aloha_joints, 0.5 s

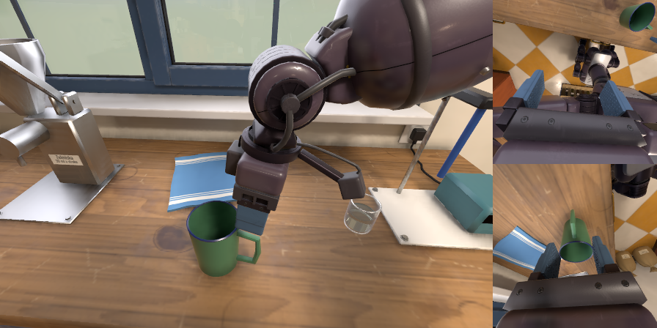R joints 136 50 -100 124 -71 58 16, 493 10 1047, 2 14 -99, -98 20 1, 55. L joints 162 105 -92 124 -44 115 -120, 397 323 1309, 0 0 -100, 0 -100 0, 94. Torso joints 161. Head 4 34. Camera 259 7 1282, 82 6 -56, 7 -100 0
[2.824, 1.829, -1.605, 2.158, -0.771, 2.006, -2.092, 1.00, 2.380, 0.877, -1.751, 2.162, -1.244, 1.010, 0.271, 0.59, 0.161, 0.074, 0.600]

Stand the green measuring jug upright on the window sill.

[2.826, 1.829, -1.604, 2.157, -0.771, 2.007, -2.091, 1.00, 2.381, 0.865, -1.769, 2.173, -1.275, 0.986, 0.367, 0.59, 0.161, 0.074, 0.600]
